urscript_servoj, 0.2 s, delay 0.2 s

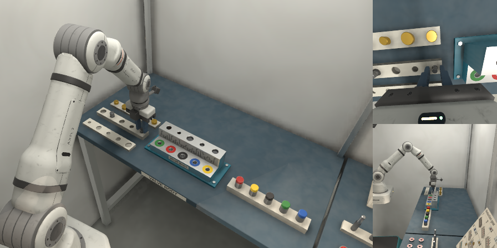R joints -8 41 99 0 40 17, 613 75 41, 0 0 -100, -16 -99 0, 25. Torso joints 523. Base. Camera -104 -415 850, 68 28 -67, 42 -90 5
servoj([-0.1337, 0.7075, 1.7330, 0.0020, 0.6960, 0.2883])
rq_move(197)
set_torso([0.523])
set_base([0.000, 0.000, 0.0000])

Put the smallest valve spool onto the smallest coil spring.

servoj([-0.1337, 0.7073, 1.7351, 0.0020, 0.6946, 0.2882])
rq_move(255)
